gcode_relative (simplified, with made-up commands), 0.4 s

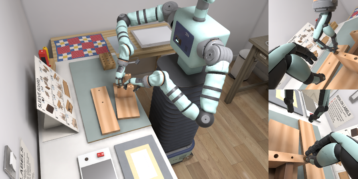R 438 -9 1006, 0 0 -100, 71 70 0, 0, tips 13 34 104, 21 44 106, 6 44 105. L 408 81 1042, 26 -25 -93, -83 44 -35, 36, tips 13 -15 105, 18 -64 106, 4 -64 105. Base. Camera 721 860 1867, -28 -65 -70, -93 35 5

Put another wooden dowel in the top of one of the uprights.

T1 G91 G1 X0.1 Y-0.1 Z-1.0
T2 G91 G1 X0.0 Y0.0 Z0.0 A0.0 B0.0 C0.0 S36.5
